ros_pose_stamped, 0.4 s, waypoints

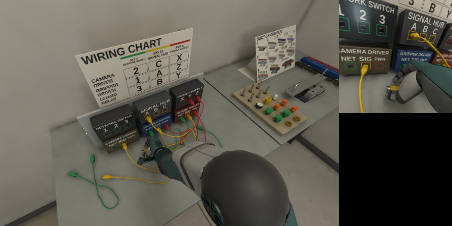R 118 592 25, -34 43 -84, 66 74 11, 16, tips 16 25 124, 16 69 125, 6 44 74. Base. Head 53 49. Camera -12 235 698, 40 52 -75, 79 -61 0
pose: {position: {x: 0.1181, y: 0.5916, z: 0.0255}, orientation: {x: -0.327, y: -0.900, z: -0.148, w: 0.246}}
gripper: {position: 0.0163}
thumb: {thumb_x: 0.0155, thumb_y: 0.0249, thumb_z: 0.1242}
index: {index_x: 0.0157, index_y: 0.0687, index_z: 0.1253}
middle: {middle_x: 0.0058, middle_y: 0.0437, middle_z: 0.0740}
base: {forward: 0.0000, left: 0.0000, turn_left: 0.000}
head: {pan: 0.918, tilt: 0.849}

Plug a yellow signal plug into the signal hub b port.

pose: {position: {x: 0.1260, y: 0.5900, z: 0.0281}, orientation: {x: -0.196, y: -0.976, z: -0.027, w: 0.093}}
gripper: {position: 0.0159}
thumb: {thumb_x: 0.0156, thumb_y: 0.0250, thumb_z: 0.1242}
index: {index_x: 0.0156, index_y: 0.0684, index_z: 0.1252}
middle: {middle_x: 0.0057, middle_y: 0.0438, middle_z: 0.0740}
base: {forward: 0.0001, left: 0.0000, turn_left: 0.000}
